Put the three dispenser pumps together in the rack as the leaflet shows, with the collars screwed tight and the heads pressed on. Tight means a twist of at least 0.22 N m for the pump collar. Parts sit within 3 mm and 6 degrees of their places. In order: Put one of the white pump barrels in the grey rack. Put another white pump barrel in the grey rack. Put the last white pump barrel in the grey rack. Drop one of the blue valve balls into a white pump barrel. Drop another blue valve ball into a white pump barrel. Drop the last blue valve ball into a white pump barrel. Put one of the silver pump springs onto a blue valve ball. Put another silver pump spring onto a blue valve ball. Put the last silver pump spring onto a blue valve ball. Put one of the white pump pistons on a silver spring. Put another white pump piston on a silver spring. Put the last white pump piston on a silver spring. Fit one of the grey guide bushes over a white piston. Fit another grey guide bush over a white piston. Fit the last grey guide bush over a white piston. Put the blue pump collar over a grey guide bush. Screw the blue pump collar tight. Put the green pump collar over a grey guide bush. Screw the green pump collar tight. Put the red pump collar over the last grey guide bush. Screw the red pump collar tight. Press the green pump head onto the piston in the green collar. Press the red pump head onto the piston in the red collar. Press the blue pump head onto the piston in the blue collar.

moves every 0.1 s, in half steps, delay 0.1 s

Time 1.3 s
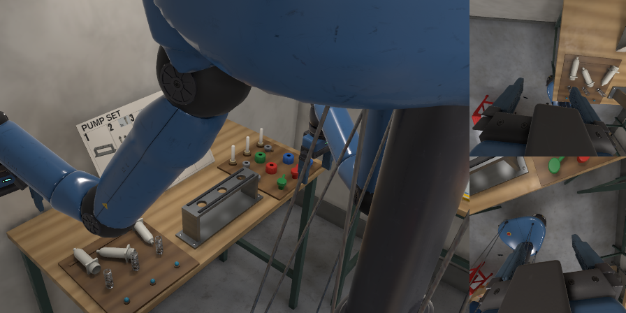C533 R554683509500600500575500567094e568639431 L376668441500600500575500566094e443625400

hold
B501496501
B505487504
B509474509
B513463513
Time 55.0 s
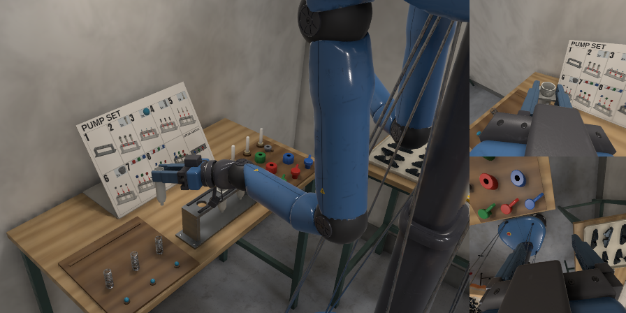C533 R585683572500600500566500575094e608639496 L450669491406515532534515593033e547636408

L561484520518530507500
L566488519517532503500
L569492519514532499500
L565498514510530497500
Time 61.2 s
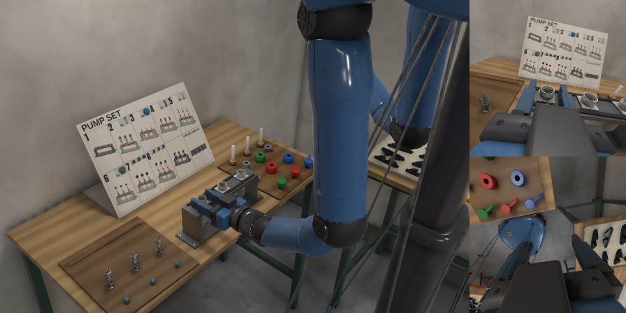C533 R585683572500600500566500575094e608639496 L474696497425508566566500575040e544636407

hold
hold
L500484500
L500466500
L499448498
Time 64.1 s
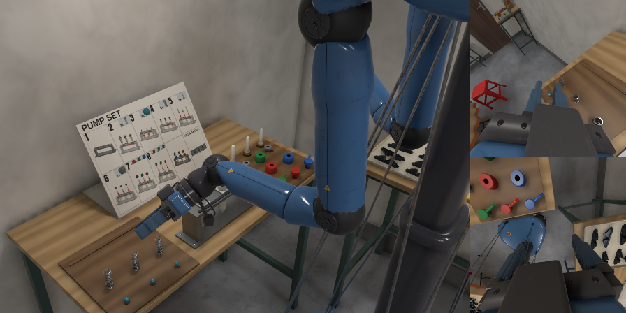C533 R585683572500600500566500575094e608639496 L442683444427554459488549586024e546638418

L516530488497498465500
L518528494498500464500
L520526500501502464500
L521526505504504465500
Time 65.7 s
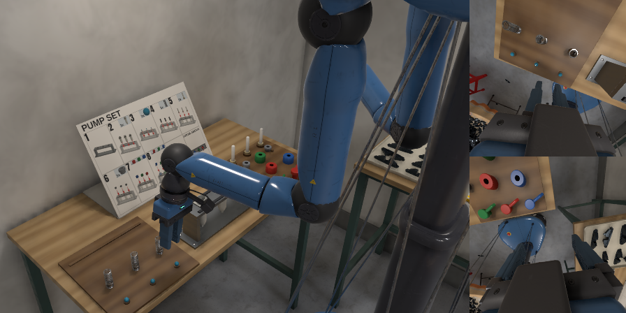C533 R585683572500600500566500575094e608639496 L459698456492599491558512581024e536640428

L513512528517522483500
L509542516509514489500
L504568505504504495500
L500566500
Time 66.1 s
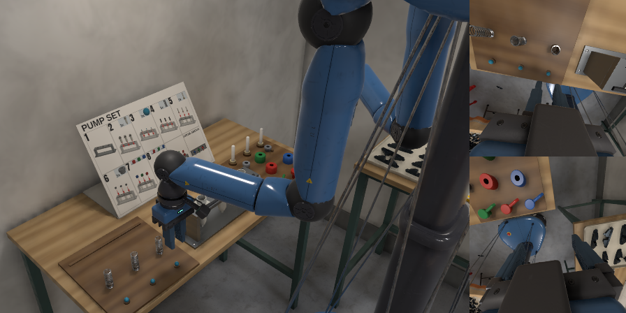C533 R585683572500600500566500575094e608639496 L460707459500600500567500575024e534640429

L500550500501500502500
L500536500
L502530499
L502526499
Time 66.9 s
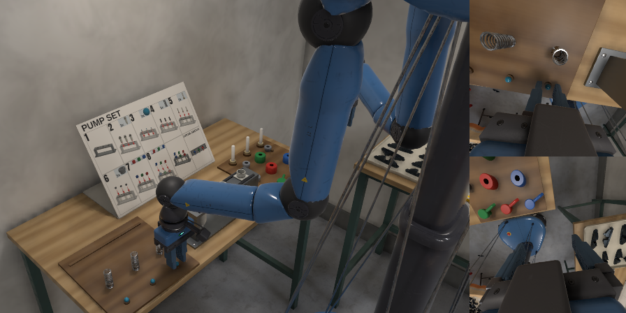C533 R585683572500600500566500575094e608639496 L460722459500600500567500575024e531640430

L500508500
L500504500
hold
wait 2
L500500500500500500485
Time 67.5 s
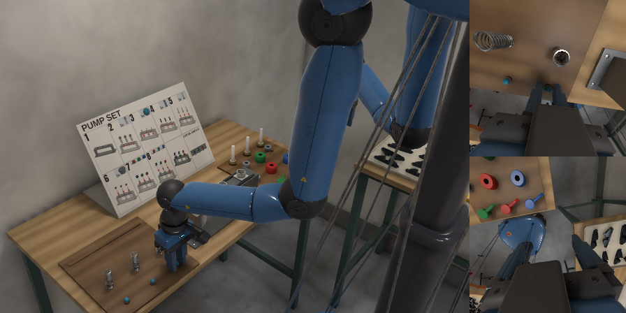C533 R585683572500600500566500575094e608639496 L460723459500600500567500575024e531640430

hold
hold
L501500502
hold
L500500500
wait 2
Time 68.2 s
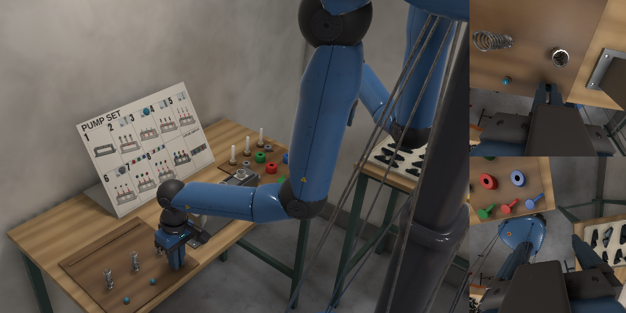C533 R585683572500600500566500575094e608639496 L460723460499600500567500575011e531640430

L501486502
L501472502
L501456502
L500442500
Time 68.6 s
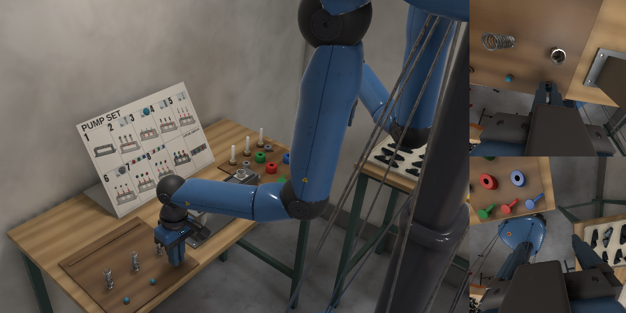C533 R585683572500600500566500575094e608639496 L460717460499600500567500575011e532640429

L499428498
L499418498
L500412500
L504416505
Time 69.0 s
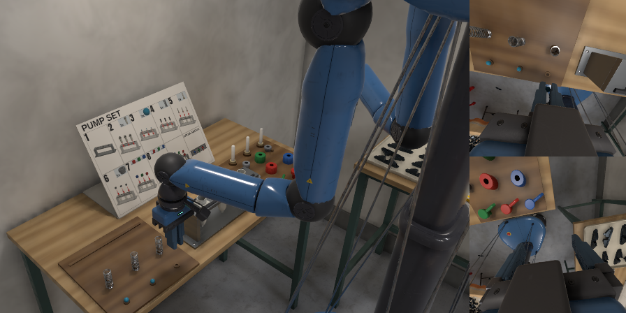C533 R585683572500600500566500575094e608639496 L460699460499600501567500575011e534640428

L517436527
L534460550
L543482565
L546494573
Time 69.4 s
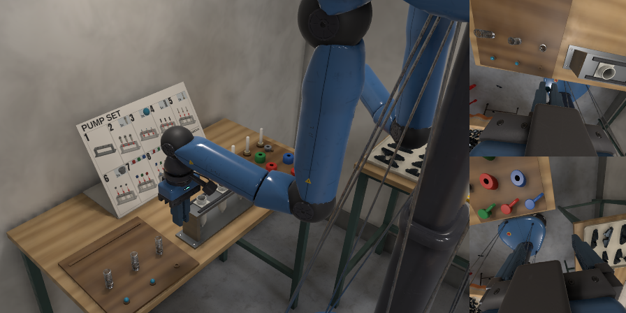C533 R585683572500600500566500575094e608639496 L467690469499600500567500575011e535640428

L545496576
L547496575
L549496573
L550496572
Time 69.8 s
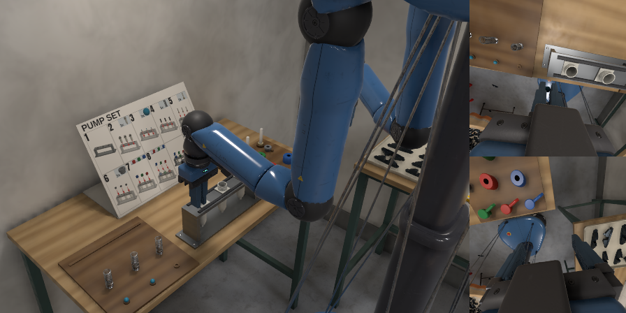C533 R585683572500600500566500575094e608639496 L477689486499600500567501575011e533640429

L548498572
L545498576
L545496579
L548498579
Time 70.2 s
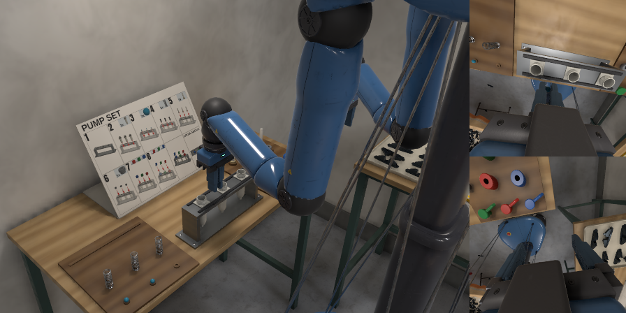C533 R585683572500600500566500575094e608639496 L487688502499600500567501575011e529639435

L548498576
L549496573
L546496566
L541498559
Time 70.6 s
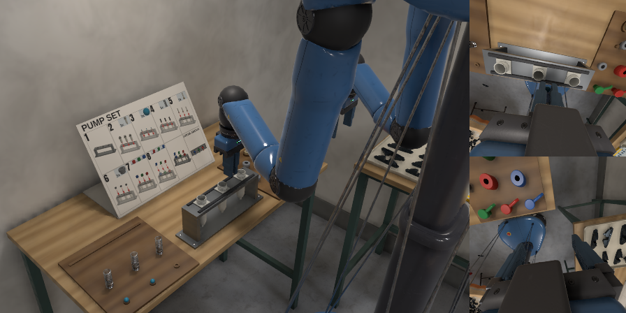C533 R585683572500600500566500575094e608639496 L498687518499600500567501575011e527638444

L534504550
L528510542
L517520527
L507526512
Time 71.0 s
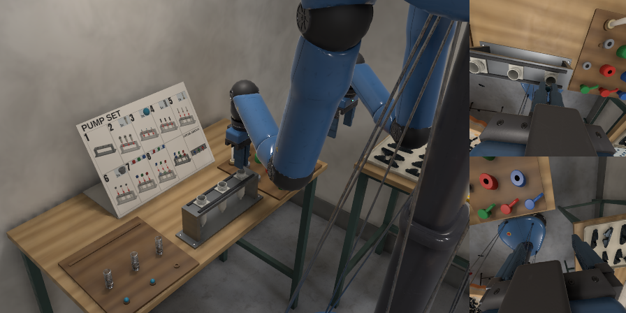C533 R585683572500600500566500575094e608639496 L504690527499600500567501575011e527637451

L501524504
L498520501
hold
hold
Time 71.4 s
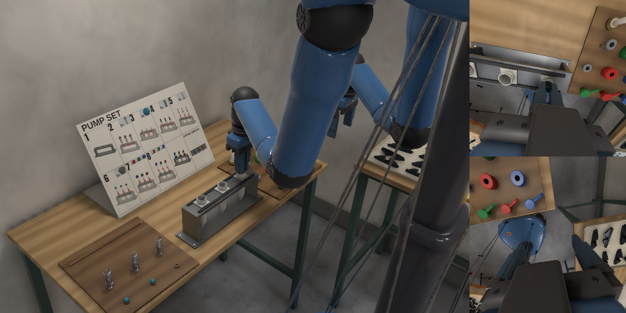C533 R585683572500600500566500575094e608639496 L504694528500600500567500575011e526637451

L500500500
hold
L500500500500500500513
hold
hold
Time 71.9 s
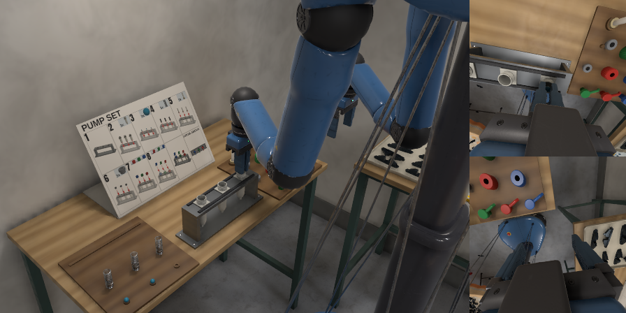C533 R585683572500600500566500575094e608639496 L504694528500600500567500575012e526637451

hold
hold
hold
hold
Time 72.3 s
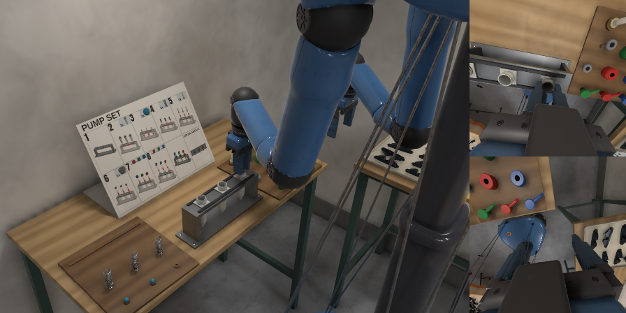C533 R585683572500600500566500575094e608639496 L504694528500600500567500575024e526637451

hold
hold
hold
L495490494
L488482484
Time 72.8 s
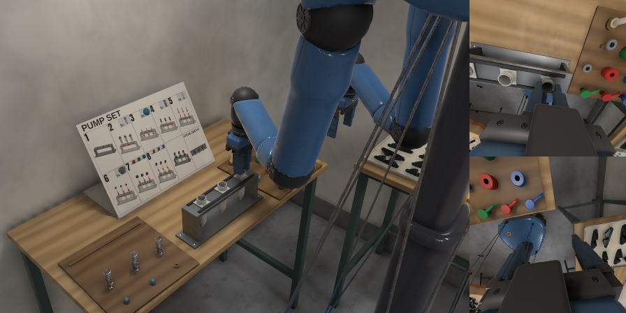C533 R585683572500600500566500575094e608639496 L504694528500600500567500575024e527637451

L478484469
L465492456
L458498442
L454500434
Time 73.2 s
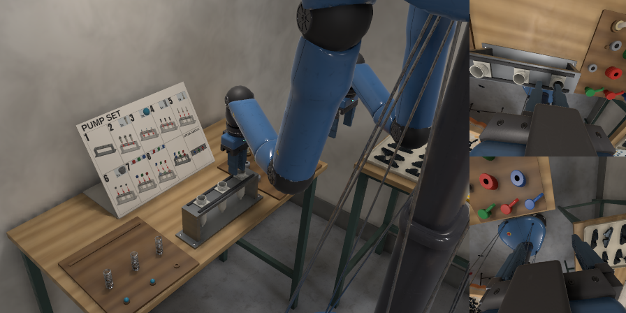C533 R585683572500600500566500575094e608639496 L498691520500600501567500575024e527638444

L452500431
L450500432
L450500432
L450500432
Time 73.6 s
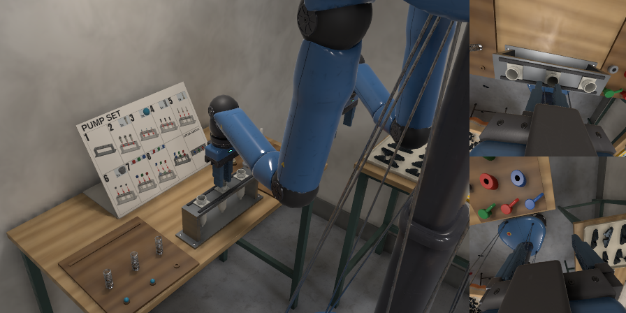C533 R585683571500600500566500575094e608639496 L487691505500600501567500575024e529639436

L449500431
L448500429
L448500429
L449500431
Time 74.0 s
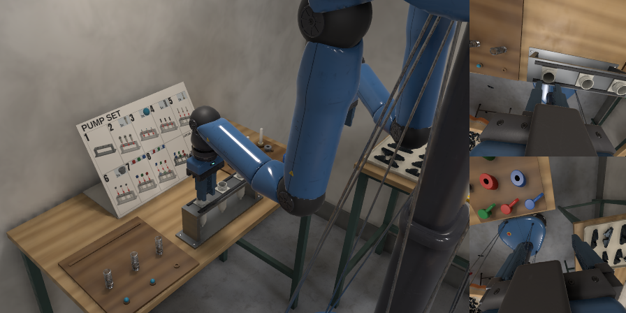C533 R585683572500600500566500575094e608639496 L476691489500600501567499575024e531640431

L451502429
L450506428
L451512429
L452516428
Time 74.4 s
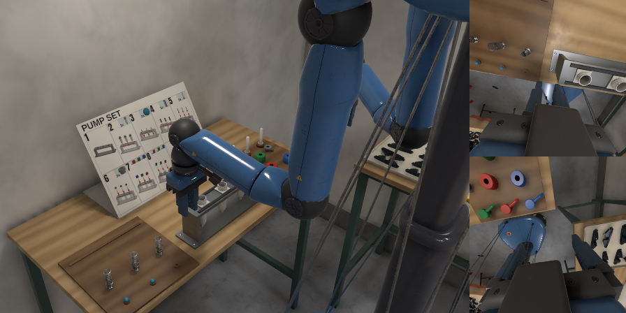C533 R585683572500600500566500575094e608639496 L465692473500600501567499575024e532640430

L454516427
L455516429
L454520430
L452522431
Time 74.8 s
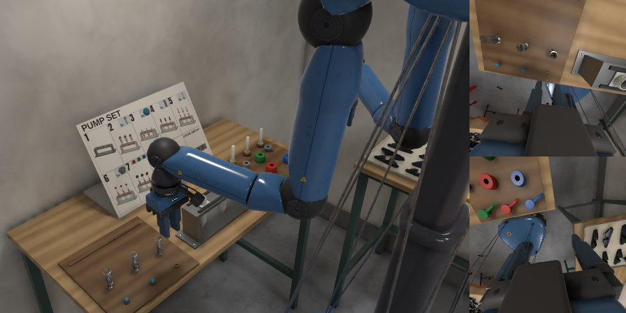C533 R585683572500600500566500575094e608639496 L455696458500600501567499575024e529640430

L460532438
L468544449
L480554470
L493560490
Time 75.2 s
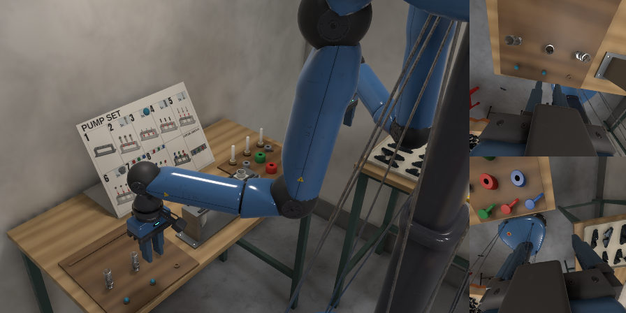C533 R585683572500600500566500575094e608639496 L447705445500600501567499575024e525639430

L498558501
L501552504
L501544502
L500536500
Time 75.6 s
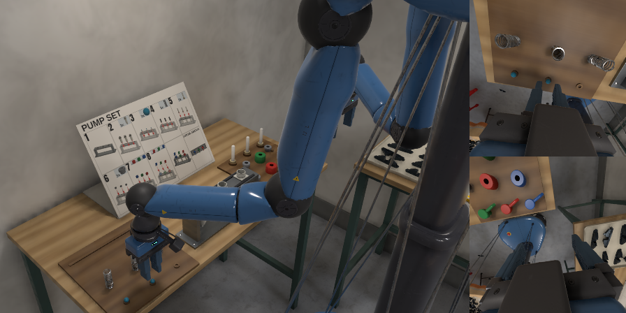C533 R585683572500600500566500575094e608639496 L447717445500600500567500575024e523639431

L500526500
L500518500
L500510500
hold
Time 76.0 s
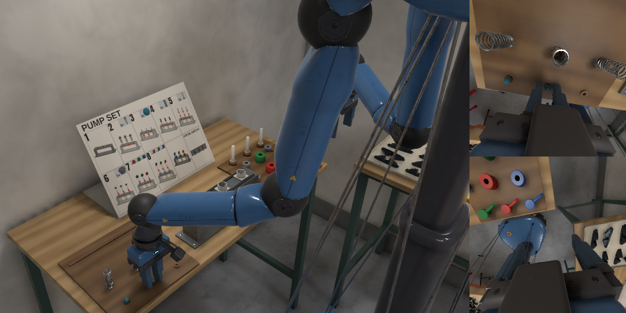C533 R585683572500600500566500575094e608639496 L447723445500600500567500575024e522639431

hold
L500498500500500500486
hold
L500500500
hold
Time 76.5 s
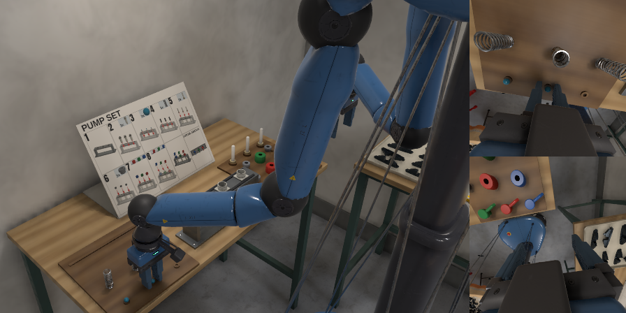C533 R585683572500600500566500575094e608639496 L447723445500600500567500575012e521639431

hold
L500500500500500500497
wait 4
L502488499
L500472500
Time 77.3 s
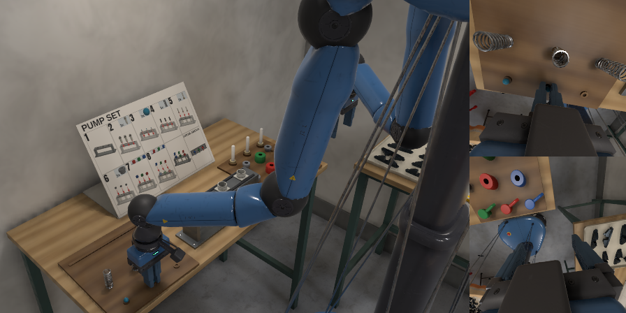C533 R585683572500600500566500575094e608639496 L447722445500600500567500575011e522639431

L499456498
L500442500
L500428503
L502420506
